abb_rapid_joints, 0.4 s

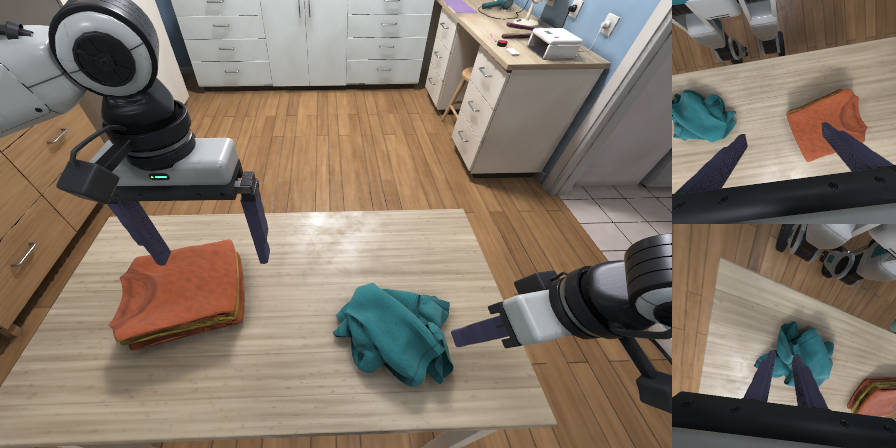R joints 57 77 -73 140 -111 65 -130, 337 -209 910, 22 28 -93, -26 94 22, 29. L joints 86 41 -74 112 93 -104 71, 409 163 1028, 0 0 -100, 0 100 0, 128. Torso joints 399. Base. Head -1 48. Camera 149 -1 1367, 67 -1 -74, -2 -100 0
T_ROB_R: MoveAbsJ [56.7,77.2,-73.2,140.4,-110.9,64.8,-129.6], vmax, fine, tool0;
T_ROB_R: g_MoveTo 29.5;
T_ROB_L: MoveAbsJ [86.3,41.4,-73.7,112.4,92.8,-103.8,71.0], vmax, fine, tool0;
T_ROB_L: g_MoveTo 128.0;
Set_torso [399.2];
Set_base [0.0,0.0,0.0];
Set_head [-1.0,47.6];

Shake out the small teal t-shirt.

T_ROB_R: MoveAbsJ [47.9,86.5,-78.1,140.3,-116.5,41.1,-142.6], vmax, fine, tool0;
T_ROB_R: g_MoveTo 25.5;
T_ROB_L: MoveAbsJ [86.3,41.4,-73.7,112.4,92.8,-103.9,71.1], vmax, fine, tool0;
Set_base [-0.2,0.0,0.0];
